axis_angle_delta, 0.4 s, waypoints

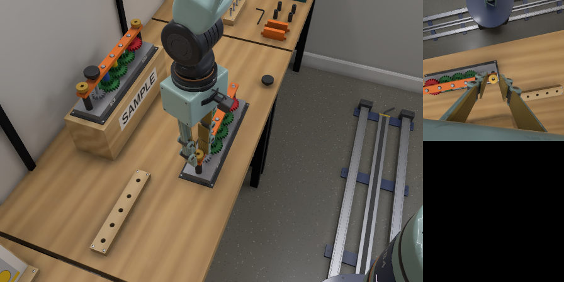R 616 -87 110, 0 0 -100, 33 94 0, 37. Camera 379 448 878, 22 -58 -78, -94 -35 0

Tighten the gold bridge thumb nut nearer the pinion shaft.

position: 0.0 0.0 0.0; rotation: -0.01 -0.11 -0.99 0.2; gripper: 0.0
